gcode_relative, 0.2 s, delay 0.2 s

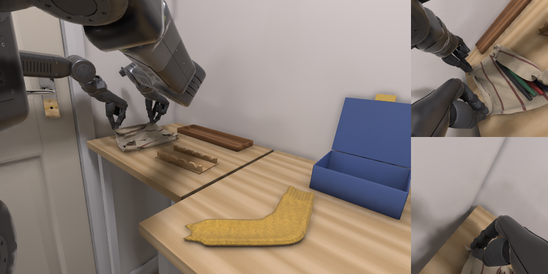R 688 -285 58, 14 13 -98, 68 -73 0, 0, tips 14 40 125, 25 48 125, 6 50 126, -10 43 56, -22 42 51. L 598 -154 57, 16 11 -98, -57 82 0, 0, tips 14 -41 125, 23 -45 124, 7 -48 126, -10 -43 56, -22 -41 51. Base. Camera -242 -285 273, 93 -22 -30, -22 -97 3

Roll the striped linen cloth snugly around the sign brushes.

T1 G91 G1 X1.4 Y0.8 Z-5.2 A0.1 B0.2 C0.1 S0.0
T2 G91 G1 X1.1 Y1.0 Z-4.9
